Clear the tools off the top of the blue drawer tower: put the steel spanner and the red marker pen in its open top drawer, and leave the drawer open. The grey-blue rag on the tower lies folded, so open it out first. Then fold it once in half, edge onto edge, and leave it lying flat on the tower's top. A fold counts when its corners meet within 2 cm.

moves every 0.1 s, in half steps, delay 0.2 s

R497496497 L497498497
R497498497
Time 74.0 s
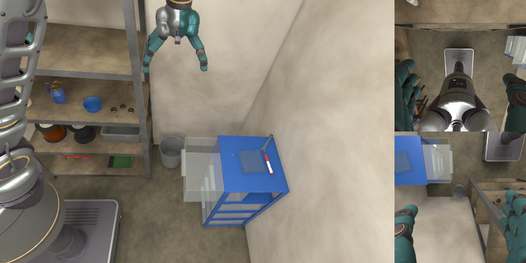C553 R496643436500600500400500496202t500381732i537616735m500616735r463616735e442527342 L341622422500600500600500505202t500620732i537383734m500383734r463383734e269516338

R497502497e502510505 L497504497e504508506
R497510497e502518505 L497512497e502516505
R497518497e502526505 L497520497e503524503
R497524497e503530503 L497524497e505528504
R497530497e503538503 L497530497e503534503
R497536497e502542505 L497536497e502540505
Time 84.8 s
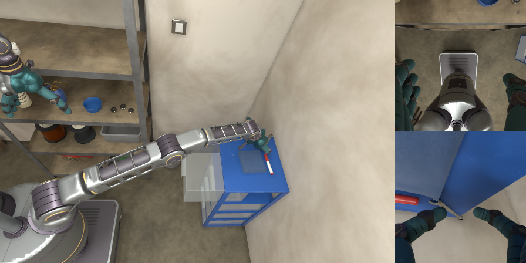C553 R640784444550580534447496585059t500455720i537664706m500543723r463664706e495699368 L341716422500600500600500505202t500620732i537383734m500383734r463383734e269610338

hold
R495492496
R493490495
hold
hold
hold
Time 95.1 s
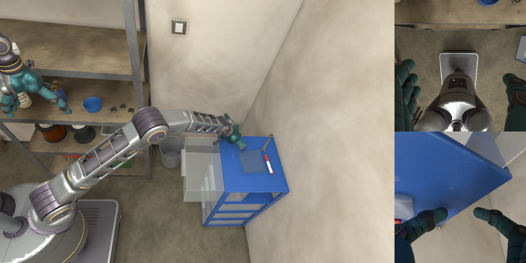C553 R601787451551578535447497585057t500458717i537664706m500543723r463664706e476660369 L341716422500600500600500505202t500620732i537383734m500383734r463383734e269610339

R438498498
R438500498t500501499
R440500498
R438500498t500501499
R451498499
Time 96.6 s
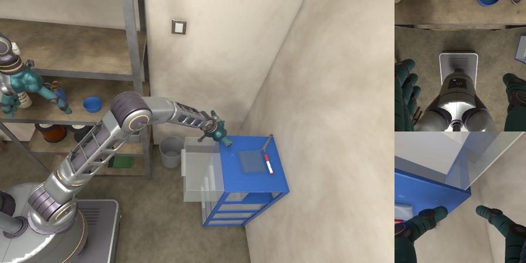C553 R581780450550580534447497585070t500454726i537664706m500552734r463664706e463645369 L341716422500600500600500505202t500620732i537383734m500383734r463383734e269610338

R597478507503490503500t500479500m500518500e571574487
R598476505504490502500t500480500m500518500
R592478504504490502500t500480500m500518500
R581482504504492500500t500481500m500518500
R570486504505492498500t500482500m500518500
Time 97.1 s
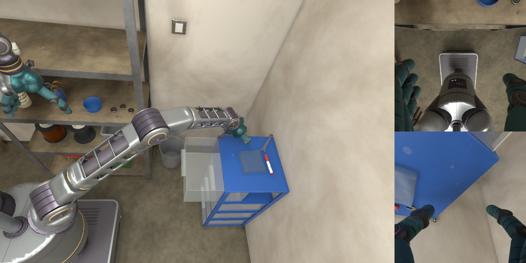C553 R605774453542583536439496579132t500420732i537664706m500579735r463664706e480662366 L341716422501600500600499505202t500620732i537383734m500383734r463383734e269610338

R553488503503494497500t500484500m500517499
R528492501t500482500m500517499
R506494502t500486501m500515500
Rt500492501m500509500
Rt500496500
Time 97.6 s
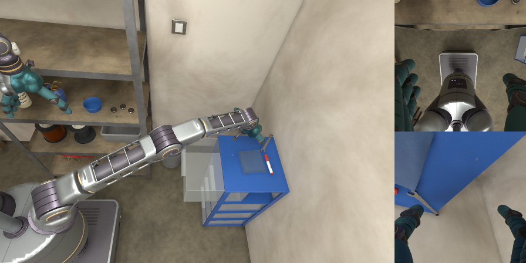C553 R621772454537584539434494575193t500390732i537664706m500611734r463664706e491683367 L341716422500600500600500505202t500620732i537383734m500383734r463383734e269610338

R497496497t500495499
hold
Rt500497499
hold
hold
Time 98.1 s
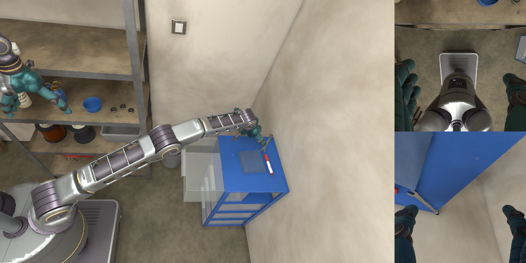C553 R621772454539583539435495575202t500381732i537664706m500617735r463664706e490682367 L341716422500600500600500505202t500620732i537383734m500383734r463383734e269610338

R498494499
hold
hold
hold
R507516499
R515536500
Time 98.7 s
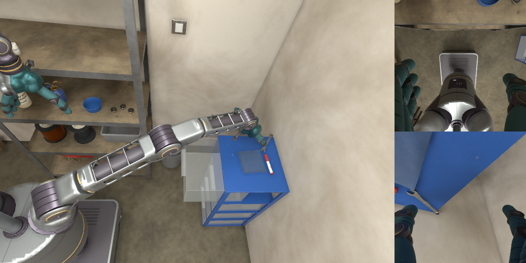C553 R621772454539583539435495575202t500380732i537664706m500617735r463664706e490682367 L341716422500600500600500505202t500620732i537383734m500383734r463383734e269610338

R513546499
R505534498
R499512497
hold
hold
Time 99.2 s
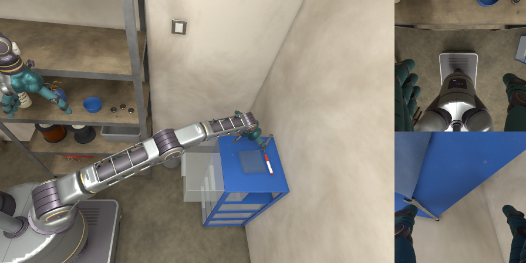C553 R624780454538584539435495575202t500380732i537664706m500617735r463664706e493690368 L341716422500600500600500505202t500620732i537383734m500383734r463383734e269610338

hold
hold
hold
hold
R495494496
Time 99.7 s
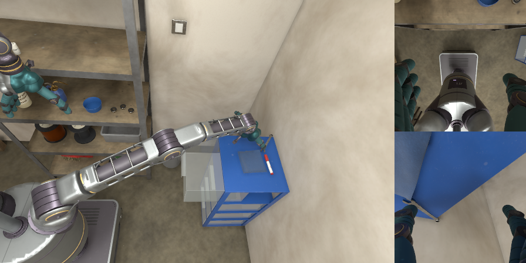C553 R624781454539583539435495575202t500380732i537664706m500617735r463664706e493690368 L341716422500600500600500505202t500620732i537383734m500383734r463383734e269610338

hold
hold
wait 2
R496498498
R496502498
R497504497
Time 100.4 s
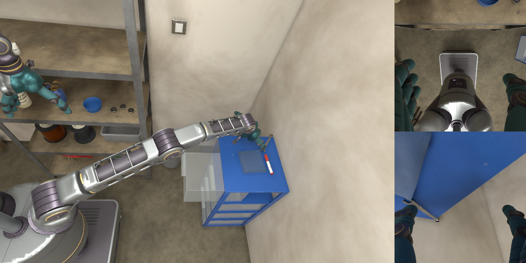C553 R624781454539583539435495575202t500380732i537664706m500617735r463664706e493689368 L341716422500600500600500505202t500620732i537383734m500383734r463383734e269610338

R499504497
R497504497
R496504498
R497502497
R497504497
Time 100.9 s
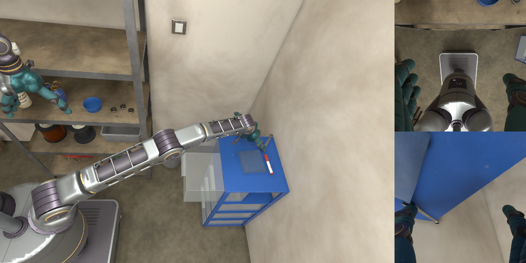C553 R624783454539583539435495575202t500380732i537664706m500617735r463664706e493690368 L341716422500600500600500505202t500620732i537383734m500383734r463383734e269610338

R497496497500500500500
hold
hold
Rt500501500
hold
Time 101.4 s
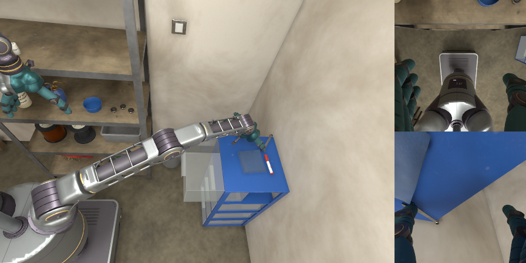C553 R624783454539583539434496575202t500380732i537664706m500617735r463664706e493690368 L341716422500600500600500505202t500620732i537383734m500383734r463383734e269610338

hold
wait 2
R498498499
Rt500500501
R496498498
R490498502
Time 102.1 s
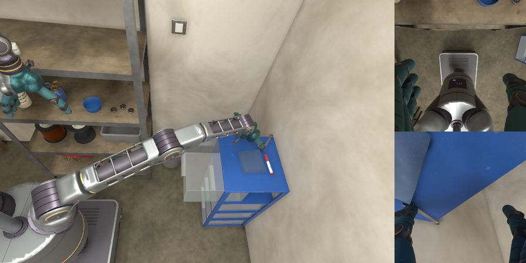C553 R624784454539583539435496576202t500380732i537664706m500617735r463664706e493690368 L341716422500600500600500505202t500620732i537383734m500383734r463383734e269610338

R482500506504500502500
R476498511
R473498512
R472498514t500503501
R475498513
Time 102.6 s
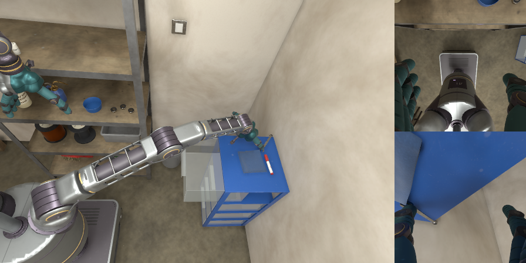C553 R621783456540583539435496575202t500378732i537664706m500617735r463664706e492687368 L341716422500600500600500505202t500620732i537383734m500383734r463383734e269610338

R474498515t500504501
R475498513
R475498513t500504501
R473498512502500505500
R478498510t500504501
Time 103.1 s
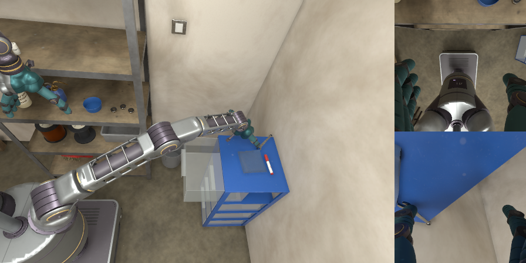C553 R615784460540583539435496576202t500380731i537664706m500617735r463664706e488681370 L341716422500600500600500505202t500620732i537383734m500383734r463383734e269610338

hold
hold
hold
R482500501503502503500t500503502
R459498504503508503500
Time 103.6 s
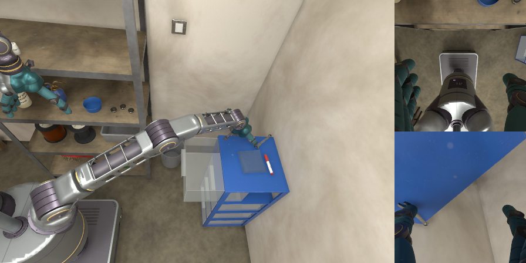C553 R612784462539583539435496576202t500380731i537664706m500617735r463664706e487679371 L341716422500600500600500505202t500620732i537383734m500383734r463383734e269610338

R440498507503512503500t500504502
R433498509503512503500
R437498506501512503500
R438498504500512504500
R437498506500512504500
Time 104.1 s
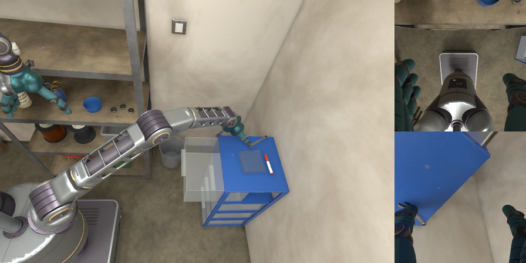C553 R601783463543583537441495580202t500381732i537664706m500617735r463664706e480669373 L341716422500600500600500505202t500620732i537383734m500383734r463383734e269610339

R439500506500512504500
R439500506499514506500
R437498506499514506500t500502501
R437498506500514504500
R438500504500512504500
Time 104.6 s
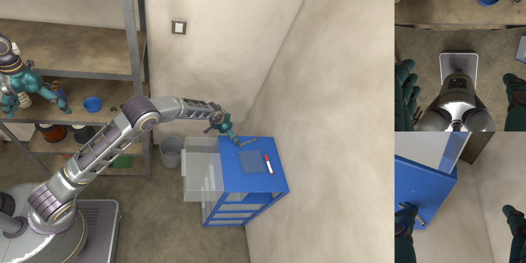C553 R584783465546583531451494587202t500381732i537664706m500617735r463664706e466656380 L341716422500600500600500505202t500620732i537383734m500383734r463383734e269610339

R439500505500512504500t500502501
R439498505500514504500
R453498504501512503500t500502501
hold
R494500498t500501500
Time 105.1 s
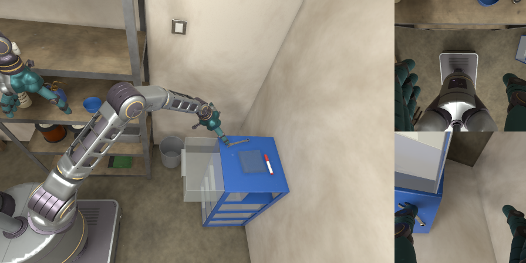C553 R570783466549583527460494591202t500381732i537664706m500617735r463664706e455650386 L341716422500600500600500505202t500620732i537383734m500383734r463383734e269610339

hold
Rt500499499
hold
hold
hold
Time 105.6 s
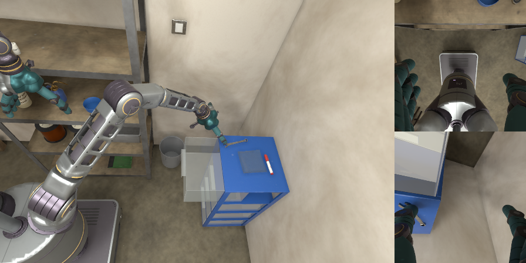C553 R569784466549583525461495592202t500381732i537664706m500617735r463664706e452650388 L341716422500600500600500505202t500620732i537383734m500383734r463383734e269610338

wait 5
R499494497500500500500
R502484496502502501500
R505472498504502502500t500503500m500497500
R511466494503502503500t500501500m500492500
R513472490500500504500m500488500
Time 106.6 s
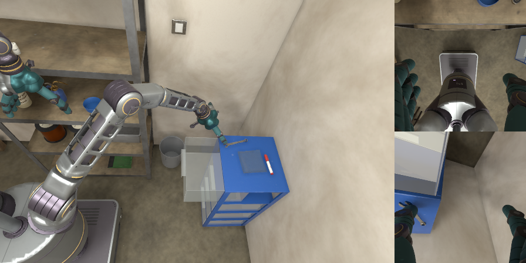C553 R570782466549583525461495592202t500381732i537664706m500617735r463664706e452649388 L341716422500600500600500505202t500620732i537383734m500383734r463383734e269610338

R519484486497500507500t500499500m500489500
R522490483496502509500m500489499
R524492480496502509500m500489499
R524492480496502509500m500489499
R524492480496502509500m500488500
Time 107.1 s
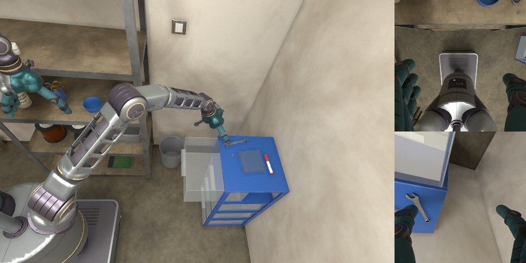C553 R575778463543587522463495593187t500382732i537664706m500597734r463664706e458651383 L341716422501600500600499505202t500620732i537383734m500383734r463383734e269610338

R524492480496502509500m500487500
R526492479496502509500m500486501
R524494480496502509500m500487500
R525496478496502509500m500487500
R524494480496502509500m500488500
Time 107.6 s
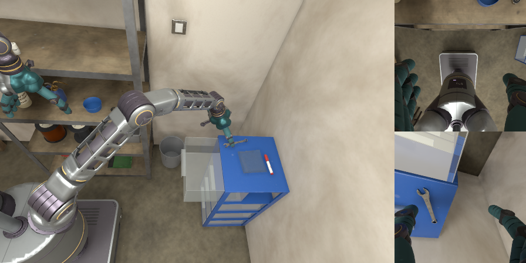C553 R581777458536592518465496594169t500382732i537664706m500579734r463664706e464656383 L341716422501600500600499505202t500620732i537383734m500383734r463383734e269610338

R525494478496502509500m500488500
R524494480495502507500m500488500
R524494480495502507500m500488500
R524494480496502509500m500488500
R526496479496502509500m500488497
